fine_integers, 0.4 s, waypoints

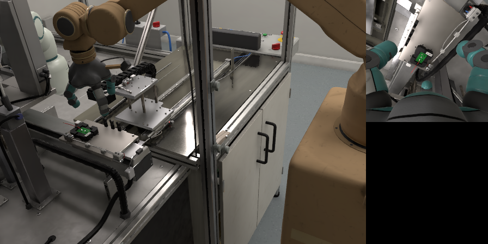R 690 167 242, 0 -5 -100, -1 100 -5, 95, tips 0 -58 120, 50 29 120, -50 29 120. Camera 21 736 702, 48 -69 -55, -85 -53 -8
69035,16680,24235,-192,31398,-806,9507,0,-5768,11952,5009,2892,11958,-5048,2915,11958

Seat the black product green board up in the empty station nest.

done
